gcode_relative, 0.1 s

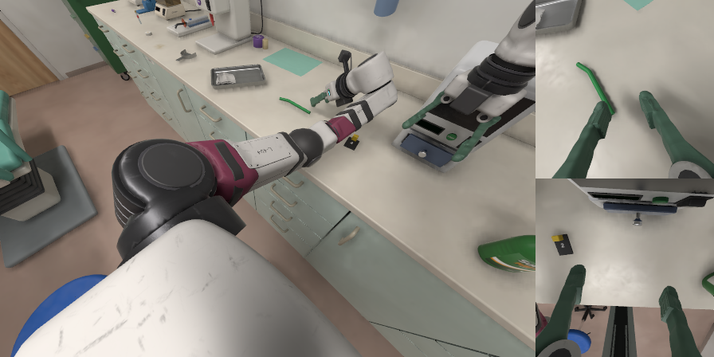R 556 0 146, 0 0 -100, -21 -98 0, 100. L 624 320 56, 23 64 -73, 94 -35 0, 41. Camera 99 50 424, 38 39 -84, 71 -70 0

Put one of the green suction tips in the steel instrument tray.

T2 G91 G1 X-3.9 Y8.2 Z-1.4 A0.0 B0.0 C1.6 S40.8
